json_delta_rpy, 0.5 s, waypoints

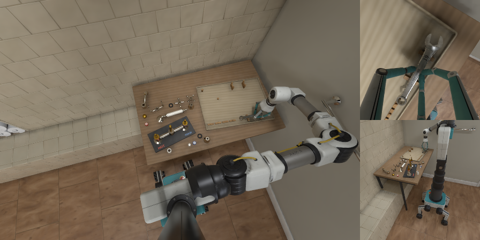R 317 -651 803, 0 1 -100, -99 12 1, 11, tips 0 -18 199, 5 7 196, -3 7 196. Base. Camera 53 -31 1865, 34 -10 -93, -30 -95 -1

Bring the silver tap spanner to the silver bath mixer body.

{"arm": {"position": {"x": -16.1, "y": 123.8, "z": 18.1}, "rotation": {"roll": 1.0, "pitch": -1.1, "yaw": 20.6}, "grip": 0.12, "thumb": {"thumb_x": 0.0, "thumb_y": 28.8, "thumb_z": -11.0}, "index": {"index_x": -21.6, "index_y": -17.8, "index_z": -12.9}, "middle": {"middle_x": 21.3, "middle_y": -18.0, "middle_z": -12.8}}, "base": {"forward": 0.0, "left": -0.1, "turn_left": 0.0}}
